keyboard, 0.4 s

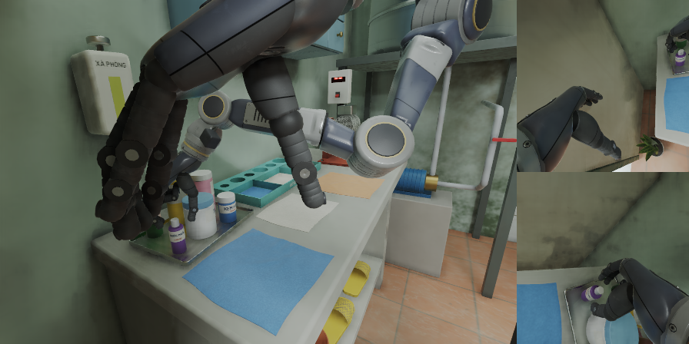R -184 229 465, 1 100 0, -97 1 -24, 46, tips 15 16 124, 24 78 126, 6 77 125, -10 40 66, -21 39 59. L -23 67 163, 0 100 0, 100 0 6, 96, tips 15 12 123, 21 -106 124, 4 -106 125, -13 -107 122, -28 -104 102. Base. Camera 312, -2 29 96, 100 5 0

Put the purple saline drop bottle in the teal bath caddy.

R> f19 s1
